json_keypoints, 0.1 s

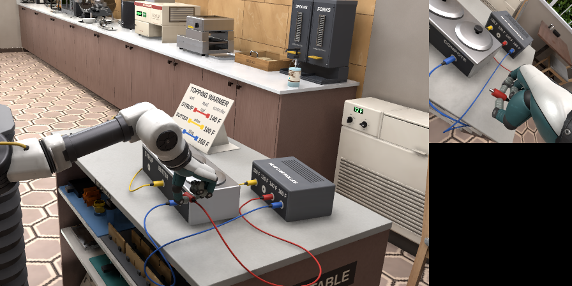R 486 -466 114, -1 7 -100, 97 24 1, 3, tips 18 33 106, 18 58 107, 6 45 63, -10 43 56, -22 42 51. Base. Camera 90 -1365 600, 42 85 -33, 90 -43 5
{"arm": {"points": [487.3, -475.0, 233.5, 474.5, -469.2, 113.8, 497.3, -463.5, 113.9], "thumb": [17.6, 33.1, 106.3], "index": [18.4, 58.0, 107.4], "middle": [6.4, 45.1, 62.8], "ring": [-10.2, 42.6, 56.4], "little": [-21.9, 41.9, 51.1]}, "base": [0.0, 0.0, 0.000]}

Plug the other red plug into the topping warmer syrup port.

{"arm": {"points": [487.9, -474.7, 233.5, 476.5, -468.6, 113.7, 496.5, -463.7, 113.8], "thumb": [17.7, 37.0, 104.4], "index": [19.3, 52.3, 104.6], "ring": [-10.4, 42.8, 56.2], "little": [-21.5, 41.9, 51.0]}, "base": [2.6, 36.4, -0.045]}
